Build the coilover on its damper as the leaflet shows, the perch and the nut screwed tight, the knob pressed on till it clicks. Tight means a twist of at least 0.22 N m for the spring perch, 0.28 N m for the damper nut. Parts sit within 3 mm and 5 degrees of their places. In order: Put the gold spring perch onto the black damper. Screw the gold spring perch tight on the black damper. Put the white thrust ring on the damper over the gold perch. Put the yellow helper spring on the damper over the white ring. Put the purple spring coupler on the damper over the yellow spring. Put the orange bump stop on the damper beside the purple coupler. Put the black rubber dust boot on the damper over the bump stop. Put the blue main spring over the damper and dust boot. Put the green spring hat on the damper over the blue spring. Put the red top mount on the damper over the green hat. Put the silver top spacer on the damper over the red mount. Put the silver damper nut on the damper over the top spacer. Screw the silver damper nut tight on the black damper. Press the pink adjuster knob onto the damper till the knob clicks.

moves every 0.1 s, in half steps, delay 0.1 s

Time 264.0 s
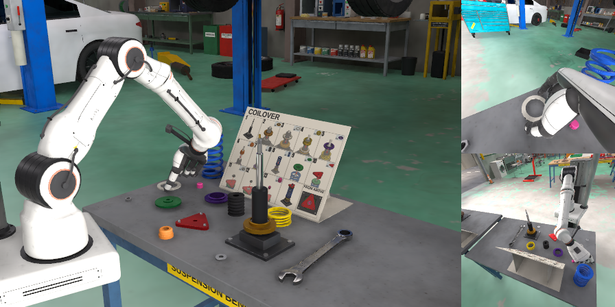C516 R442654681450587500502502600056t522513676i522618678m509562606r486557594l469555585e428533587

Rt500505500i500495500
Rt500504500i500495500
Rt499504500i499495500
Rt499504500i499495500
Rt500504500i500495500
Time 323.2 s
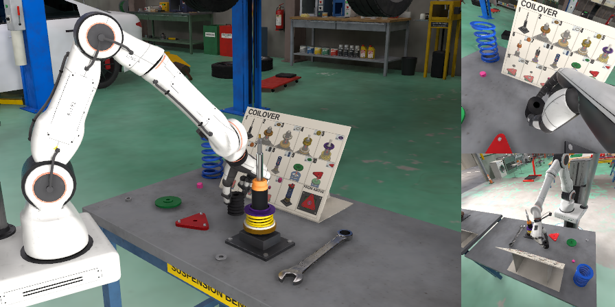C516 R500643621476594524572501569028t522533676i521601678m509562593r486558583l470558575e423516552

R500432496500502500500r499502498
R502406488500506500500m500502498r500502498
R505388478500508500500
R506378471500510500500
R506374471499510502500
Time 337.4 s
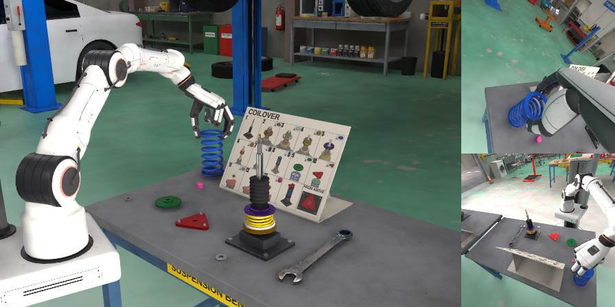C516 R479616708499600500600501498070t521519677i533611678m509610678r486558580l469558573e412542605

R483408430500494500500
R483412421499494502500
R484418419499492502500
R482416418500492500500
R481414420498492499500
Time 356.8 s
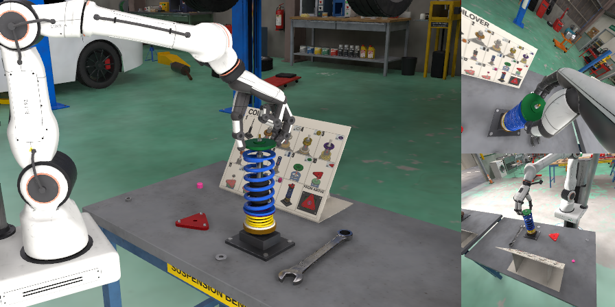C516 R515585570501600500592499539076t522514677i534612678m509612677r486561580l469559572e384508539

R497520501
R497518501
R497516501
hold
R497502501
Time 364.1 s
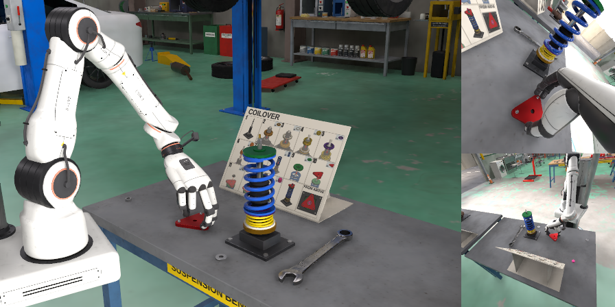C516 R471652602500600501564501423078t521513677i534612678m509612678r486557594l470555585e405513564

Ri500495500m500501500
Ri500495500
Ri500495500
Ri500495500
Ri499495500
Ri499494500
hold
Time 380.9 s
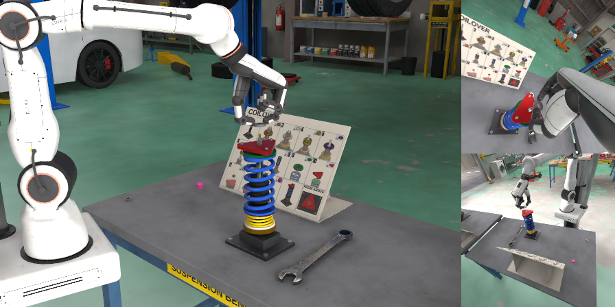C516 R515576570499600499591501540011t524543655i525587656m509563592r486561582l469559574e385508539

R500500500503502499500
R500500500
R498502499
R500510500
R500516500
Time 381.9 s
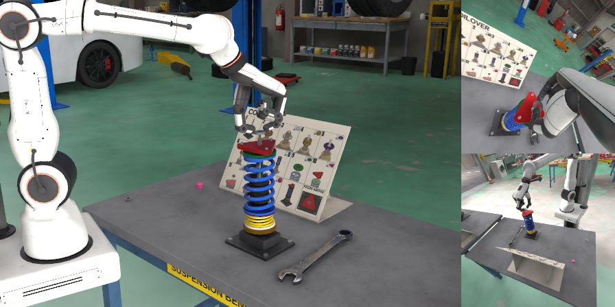C516 R515581571500600500592500540011t524543655i525587656m509563592r486561582l469559574e385508539

R498514499
R499514497
R498512499
R498512499
R498514499
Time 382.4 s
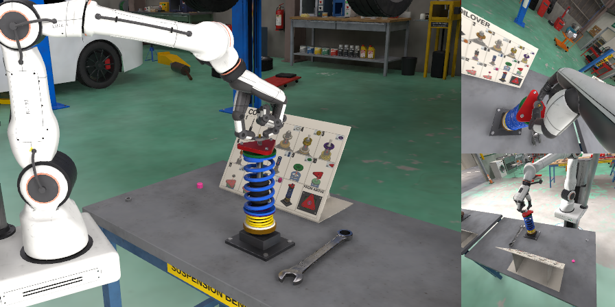C516 R515585571500600500592500540011t524543655i525587656m509563592r486561582l469559574e385508539

R499514497
R498514499
R500508500
hold
hold
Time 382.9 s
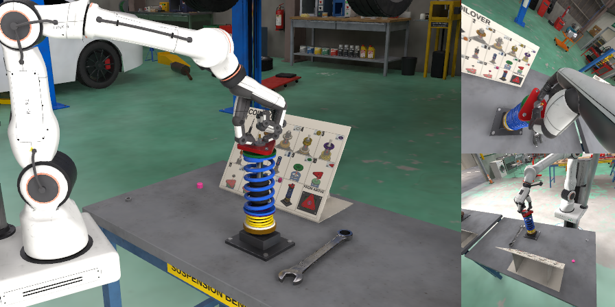C516 R515588571500600500592500540011t524543655i525587656m509563592r486561582l469559574e385508539

R498500499
Rt500501499i500498499
Rt500499500i500501500
hold
Rt500498500i500502500
Rt500497500i500503500
Rt500496500i500504500
Rt500495500i499507500m500499505r500498504l500499502
Rt500497500m500499508r500498506l501496504
Rm500499510r500500506l501498507
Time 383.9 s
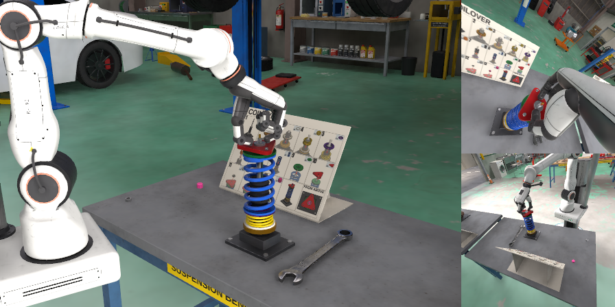C516 R515588571500600500592500540019t524538654i525593656m509563593r486560583l469558574e385508539

Rm500500507r500500505l500500505
Ri500501500m500500504l500500503
Rm500500502r500500503l500500503
Rr500500502
Rm500500501r500499502l501500502
Rl501500502
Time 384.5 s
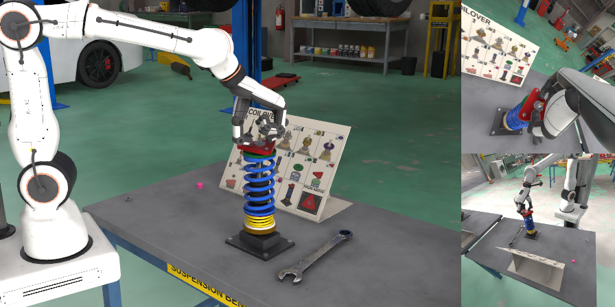C516 R515588571500600500592500540022t524537654i524597656m509562605r486558592l469556583e385508539

Rr500499501
Rr500499501
R500486500
R500466500
R498436499
R496412500
R473426517499502502500
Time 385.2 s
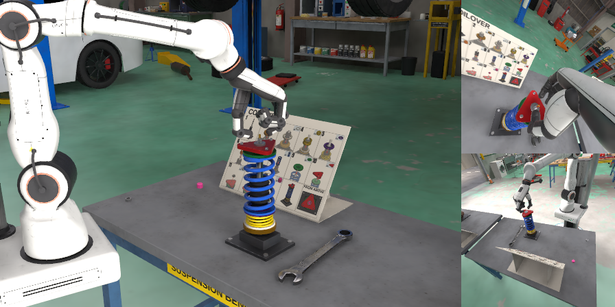C516 R515581571500600500592500540022t524537654i524597656m509562605r486557594l470556585e384508539

R438466544499506502500
R414504565500508500500
R402520575500510500500
R404528576499510502500
R405534577499508502500
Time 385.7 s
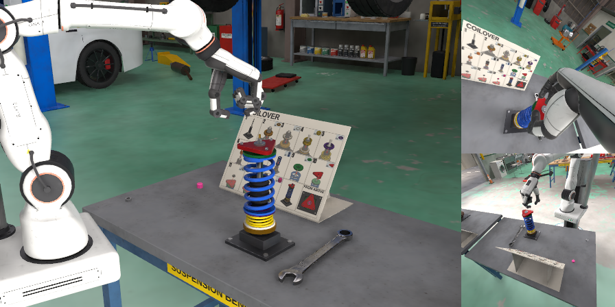C516 R498574583501600500594499534022t524537654i524597656m509562605r486557594l470556585e371510533

R405538577501508503500
R406542575501510503500
R405548572501510503500
R406554570501508503500
R407560569503508504500
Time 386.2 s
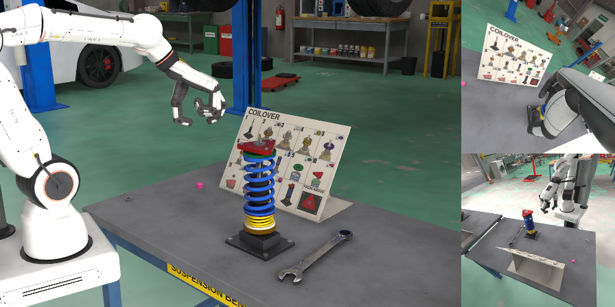C516 R473584604501600499597499524022t524537654i524597656m509562605r486557594l470556585e367513519

R411566566502510505500
R417572563500510504500
R421576560500508504500
R425582557500508504500
R429586558500510504500
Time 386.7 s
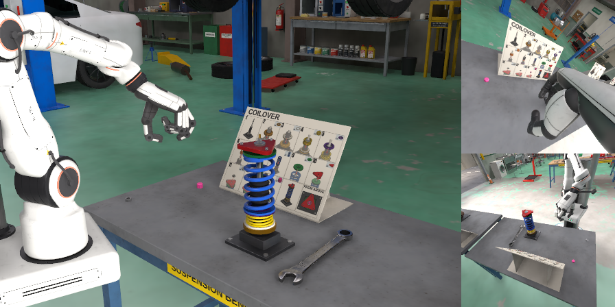C516 R450602621502600500599499515022t524537654i524597656m509562605r486557594l470556585e380511518

R428590559502510505500
R427590561503510504500
R427588561501508503500
R424588562501508503500
R426582558503510504500
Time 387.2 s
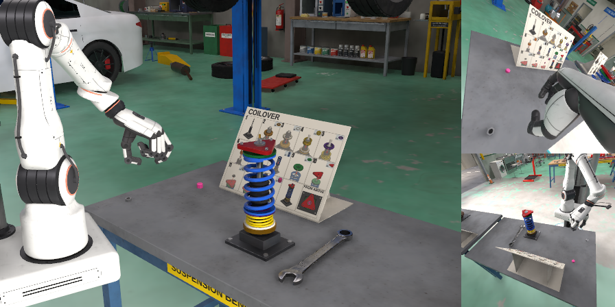C516 R430625638501600499600499506022t524537654i524597656m509562605r486557594l470556585e389508543

R428580555502510505500
R443566544500508504500
R460548529
R476528515503502504500
R491510504
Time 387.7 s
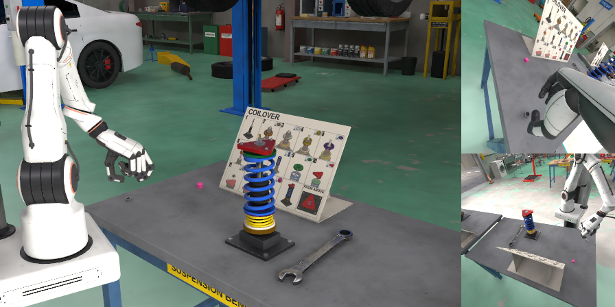C516 R413644651501600499600499498022t524537654i524597656m509562605r486557594l470556585e386513568

hold
hold
hold
R501502498t500501500
R500522496i500499500
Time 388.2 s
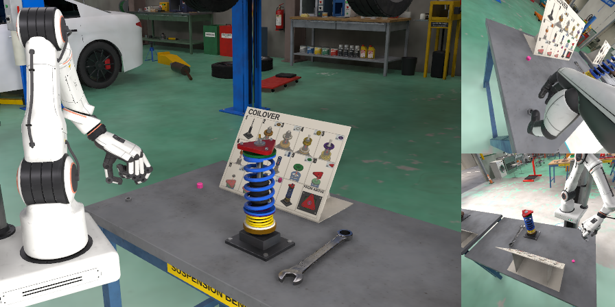C516 R412645652500600500600500498022t524537654i524597656m509562605r486557594l470556585e386513569

R500542491500502500500t500502500i500498500m500500499r500500499l500500499
R498554490m499500500r500500501
R497550494t499500500r500500501
R497540496t500502499i500498499m500500498r500500498l500500498
R499524497t500499500i500500501m500500501r499500500l500500501
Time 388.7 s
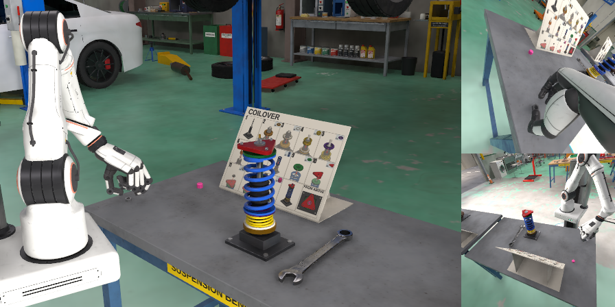C516 R411656650500600500600500497019t524538654i524595656m508562605r486557594l470556584e385516576

R501512498t500501500i500498500m501500500r500500499l501500500
R501502498m500500502r500500501l501500501
Ri500499500m500500501
Rt500503499i500497499m500500497r500501497l500500498
Rm500499495r500500496l501500496
Rt501504499i501496499m500500495r500500496
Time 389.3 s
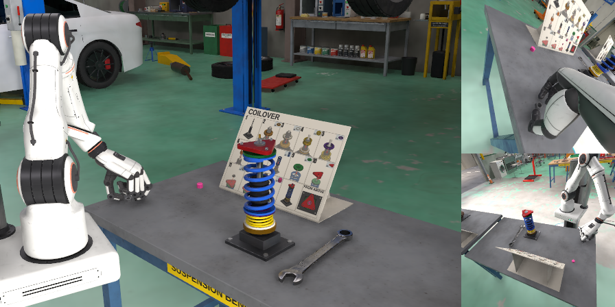C516 R411659650500600500600500497016t524540654i524593655m509561604r486557593l470556584e385517578

Rt500504500m500500495r500500496l501501496
Rt500503500i500497500m500500495r500500496l501501496
Rt500503500m500500496r500501496
Rt500501501i500498502m500501509r500500507l500499507
Rt500502501i500497502
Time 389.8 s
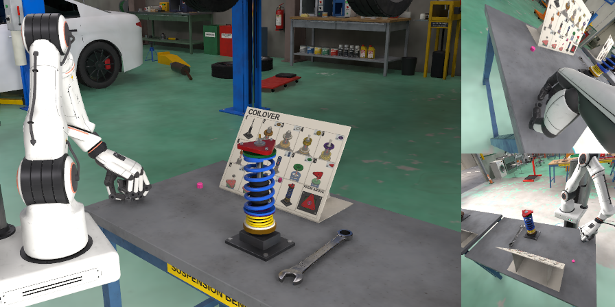C516 R411660650500600500600500497008t524545653i525588655m509561596r486557586l470557577e385517578

Rt500503501i500497501m500501507
Rt500504500i500496500l500500501
Rt500499500i500499500
Rt500500499i500498499r500500499l500500499
Rt501503498i501496498m500500496r500500496l500500497
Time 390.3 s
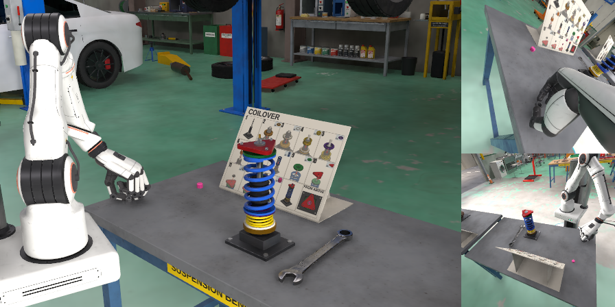C516 R411659650500600500600500497005t524547655i525585656m509562605r486557594l470556585e385517578

Rt501505498l501501496
Ri501496499m500500495r500500496l501501496
Rm500500495r500500496l501501496
Rt500504499m500500496r500500496l501501497
Rt500505499i500496499m500500496r499501496l500501497
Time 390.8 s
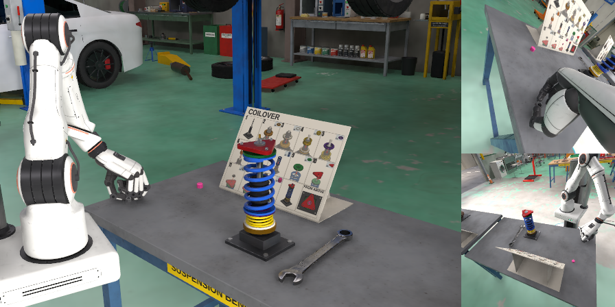C516 R411659650500600500600500497004t525548654i526584656m509562598r486557587l470557579e385517578

Rm500500496r499501496l500501497
R501492498m500500496r500501496l500501497
R502484496m500500496r500501496l500501497
R502472496
R504462493500498500500i501495498m500501497r499502498l500501498
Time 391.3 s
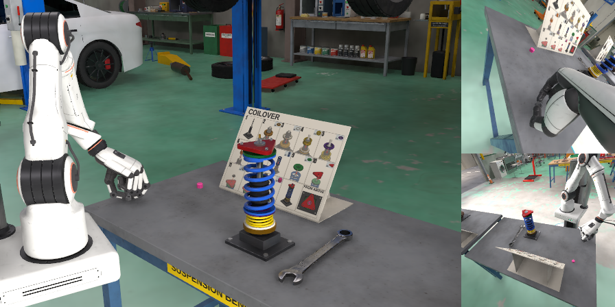C516 R411657650500600500600500497003t524549654i525584656m509562591r486558581l469559574e385516577

R520442483500490500500
R539426469500482500500
R556416453500474500500t501505498m500501500r500502499
R566418444498470499500
R571416442498468499500
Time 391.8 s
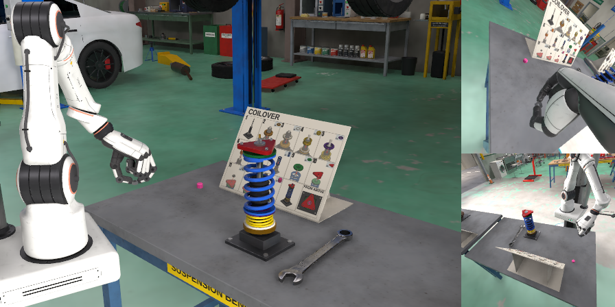C516 R421639642499600500599501513004t524548655i526584656m509564589r486561579l469560572e388510557

R569418446500468500500
R570416444501468498500
R573414443499470497500
R566422449499472497500
R560428455499474497500
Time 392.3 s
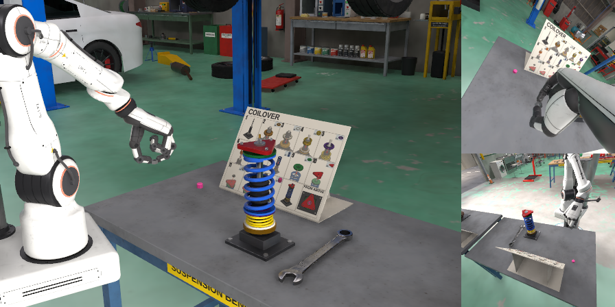C516 R440617628499600500591501542004t524548655i526584656m509564589r486561579l469560572e383510522

R554438458499476497500
R553440460499476497500
R549442463499478497500
R549440463499478497500
R548440460498478499500
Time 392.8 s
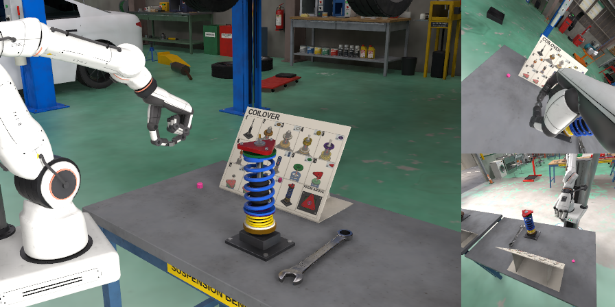C516 R454600617500600500579500561004t524548655i526584656m509564589r486561579l469560572e369514513

R550440461498478499500
R553440460498478499500
R556440457498476499500
R561442457500474500500
R569444450500470500500
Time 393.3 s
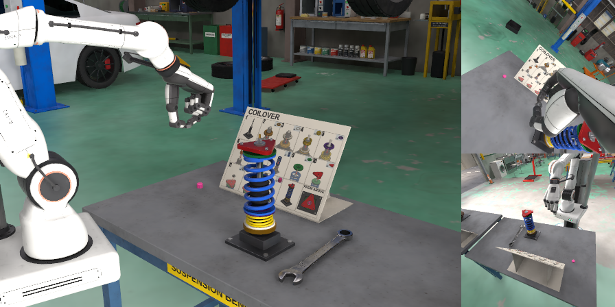C516 R468584606500600500564500577004t524548655i526584656m509564589r486561579l469560572e362514522

R575450444498470499500
R583460437497468501500
R592470429497464501500
R596488426497464501500
R597500422497464501500
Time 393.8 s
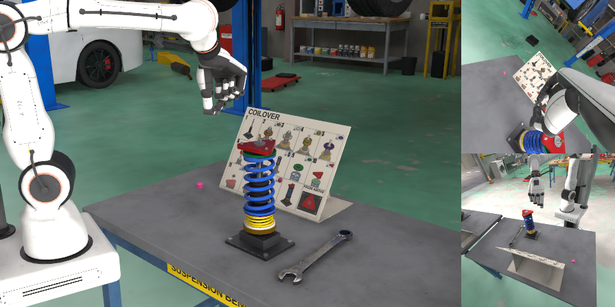C516 R490572590501600501537499593004t524548655i526584656m509564589r486561579l469560572e377509537

R597514422496466503500
R591522426496468503500
R571524442497476501500
R552520457497482501500
R526512477497490501500
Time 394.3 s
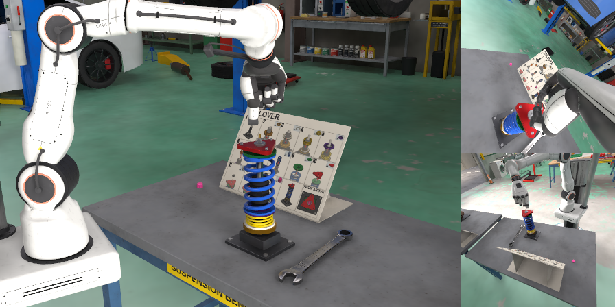C516 R513576572501600501510499600004t524548655i526584656m509564589r486561579l469560572e409510539

R506506492
hold
hold
hold
hold
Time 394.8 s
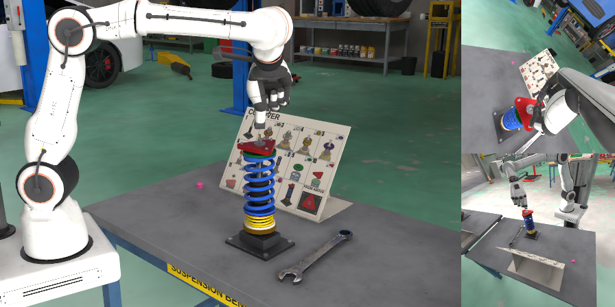C516 R515577570500600500507500600004t524548655i526584656m509564589r486561579l469560572e415512539

hold
R497500501500498500500
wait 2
R498498499
hold
R498500499
R497508501
R497516501
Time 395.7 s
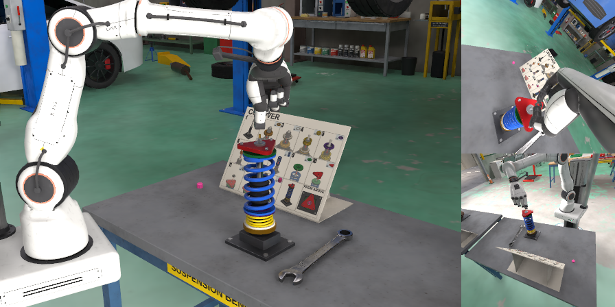C516 R515577570500600500506500600004t524548655i526584656m509564589r486561579l469560572e415512539

R497516501
R498514499
R498514499
R498514499
R498514499
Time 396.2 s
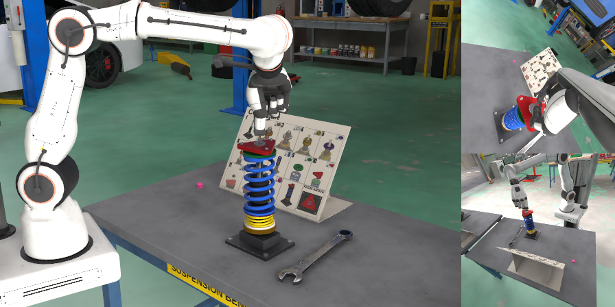C516 R515582570500600500506500600004t524548655i526584656m509564589r486561579l469560572e415512539

R500514500
R500514500
R497510501
R497504501
hold
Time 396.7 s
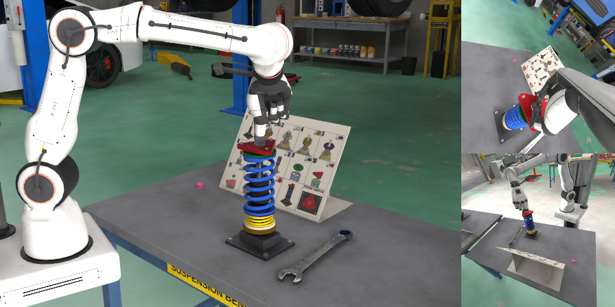C516 R515585570500600500506500600004t524548654i526583656m509564589r486561579l469560572e415512539

hold
R498502499500530500500
R500502500500560500500
R497502501500572500500
R497502501499574497500
R498502499499570497500
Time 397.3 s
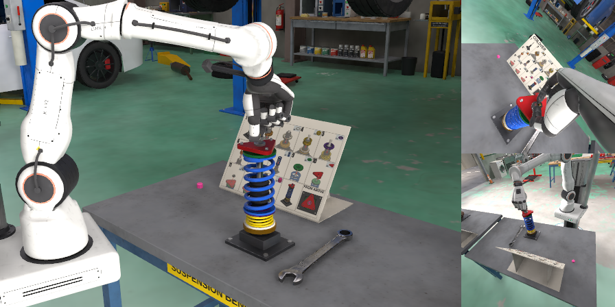C516 R515585570498600500540501591004t524548654i526583656m509564589r486561579l469560572e405510539

R498502499499566497500
R498502499499562497500
R498502499499556497500
R498502499499554497500
R498502499497552496500
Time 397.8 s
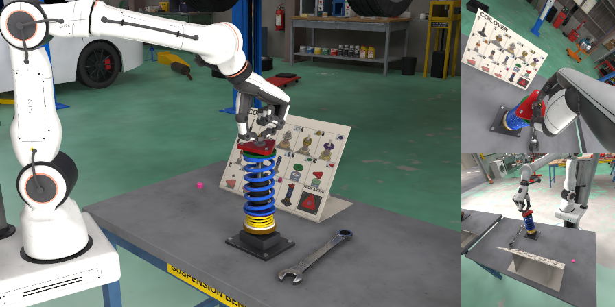C516 R515585570498600501585501553004t524548654i526584656m509564589r486561579l469560572e388508539

R498502499496550498500
R500502500498550499500
R500502500498550499500
R498502499498552499500
R498502499498554499500
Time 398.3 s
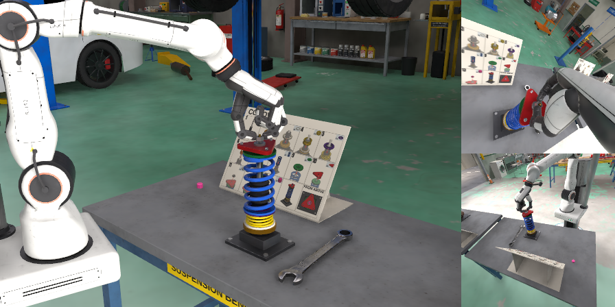C516 R515585570499600501600501507004t524549654i526584656m509564589r486561579l469560572e383508538

R498502499497560501500
R499502497497564501500
R499502497498568499500
R499502497497572501500
R499502497499574502500
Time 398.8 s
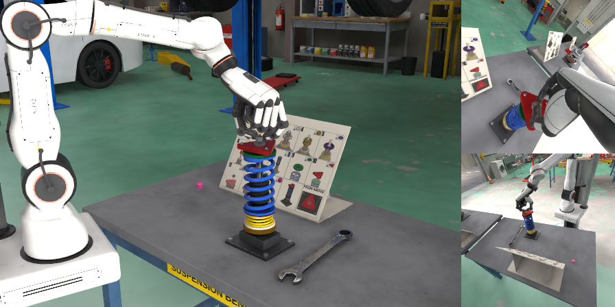C516 R515585570501600501588500452004t525549654i526584656m509564589r486561579l469560572e389508539

R499502497499564502500
R499502497497536501500
R499502497496512503500
R499502497
hold
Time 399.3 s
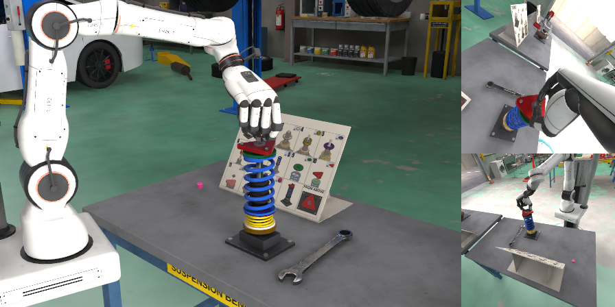C516 R515585570501600500559500419004t525548654i526583656m509564589r486561579l469560572e400509545

Rt501503499i500497499
Rt500501500i500499500
Rt500499500i500501500
Rt500499500i500502500
Rt500498500i500502500
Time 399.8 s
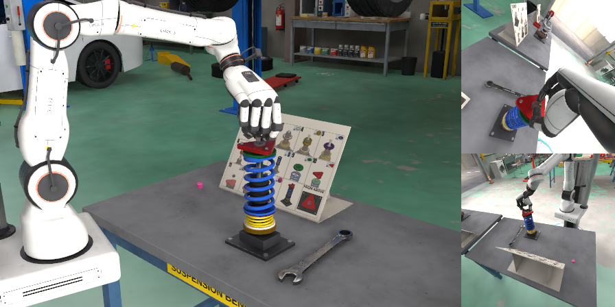C516 R515585570500600500559500419005t525547654i525584656m509564589r486561579l469560572e400509546

Rt500498500i500503500
Rt500496500i499505500m500499504r500499502l500499502
Rt500496500m500498509r500495505l501496504
Rt500498500m500498510r500499507l500498506
Rm500500509r500499505l502497506
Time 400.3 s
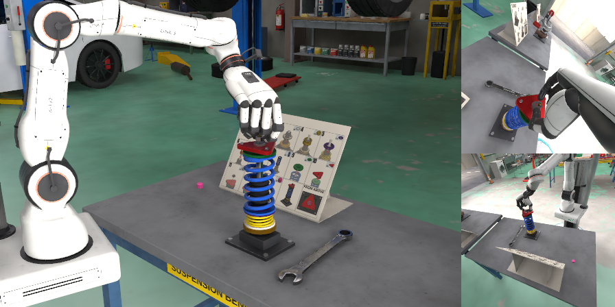C516 R515586570500600500559500419012t525543654i525590656m509562594r486559582l469558574e400509546

Rm499500506l501499507
Rr500500503l501499506
R497500505m500500502r500500503l500500503
R494500524m500500502r500500503l500500502
R490500531r500500503
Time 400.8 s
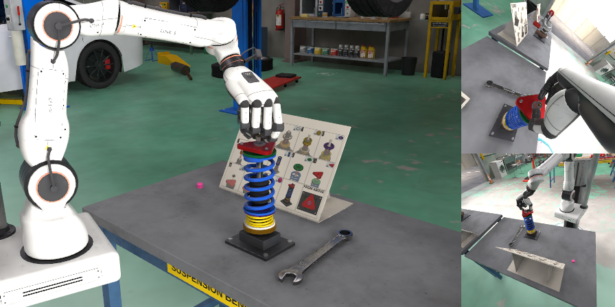C516 R515586570500600500559500419013t525542654i525591657m509561604r486558589l470555584e400509546

R492500511500496500500r500500503
R490502488
R482500479502496501500i501495499r500499502
R475500482502496501500i501495499
R473498490500496500500
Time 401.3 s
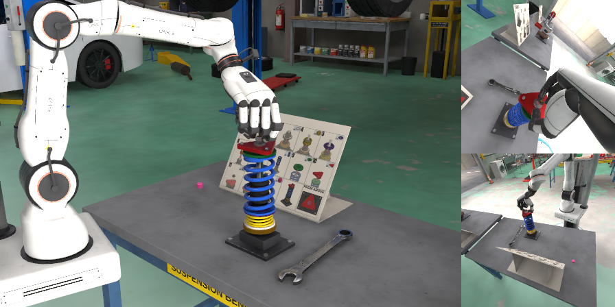C516 R513586572500600500561500421014t525542654i524594657m509561605r486558593l469555585e399509545

R482498491500496500500i500494498
R512498468500494500500i500493497
R535498455
R528498476500496500500i500499500
R511498508498496499500i500502501
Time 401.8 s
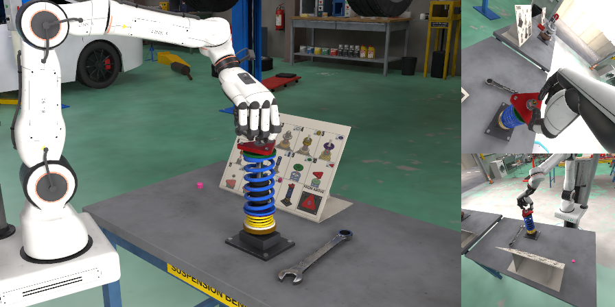C516 R513586565499600501564501424012t524541655i525588655m509561605r486557594l469555585e396508543

R512498520499496497500t502504500
R518500517499496497500t503504500
R525500509500496500500t503505499i499501500
R518500509500494500500
R488500527t502507498
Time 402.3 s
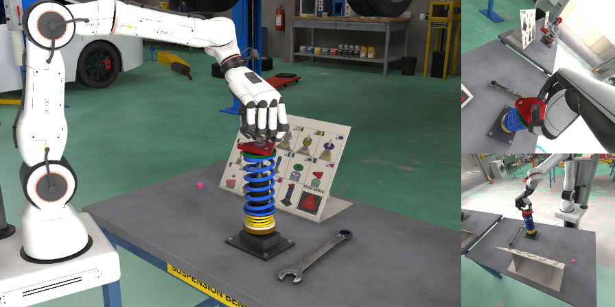C516 R517586569500600500568500426016t524539656i525590656m509561605r486557594l469555585e399509545

R463500537500496500500t501507498
R468500517500494500500t500501499
R485500490t499498500i500499500
R484502478502496501500
R479500480t499498501i501496499
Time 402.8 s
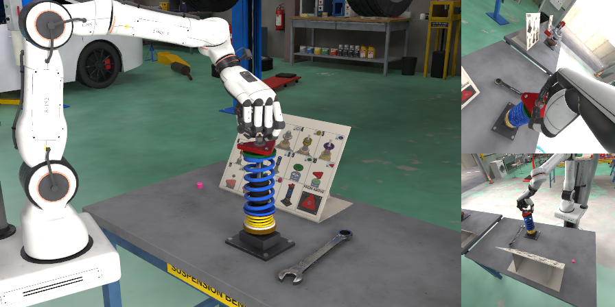C516 R514586573500600500571500430012t525545654i524594657m509561605r486557594l469555585e396509544

R473498488500496500500i500495499
R484498487500496500500i501494498
R518498471500496500500
R541498461500496500500i501494498
R533500481500494500500i500499500
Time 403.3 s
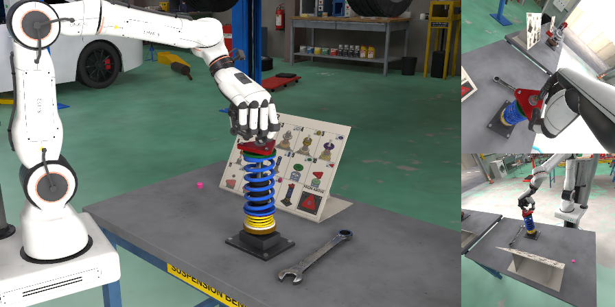C516 R512586568500600500574500432012t525543655i525589656m509561605r486557594l469555585e392508541

R511498508i499502501
R510500519499496497500
R517502518500496500500t504504499
R523502512500496500500t504505499
R514500512500496500500t504507498
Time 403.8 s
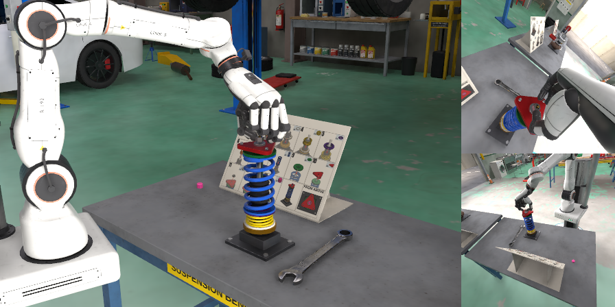C516 R517586568499600500577501436016t522538656i525590657m509561605r486557594l469555585e395508542

R482500526500496500500t503509498
R457500534501496498500t501508498
R465498515501494498500t499502500
R485498490500494500500t498498500
R487500477501496503500t498496500
